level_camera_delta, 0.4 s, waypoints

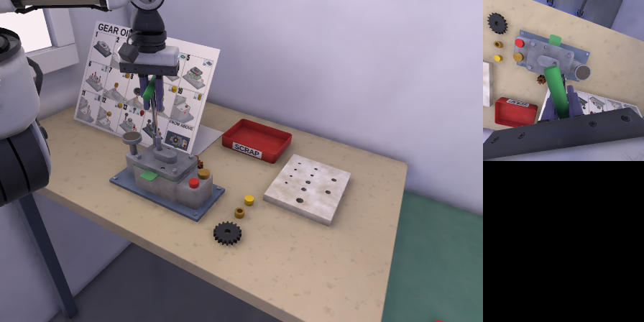R -168 325 651, -1 100 -2, -100 -1 -4, 16. Base. Camera 517, 4 58 81, 100 -7 0

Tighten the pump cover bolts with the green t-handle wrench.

R500500501500506500484
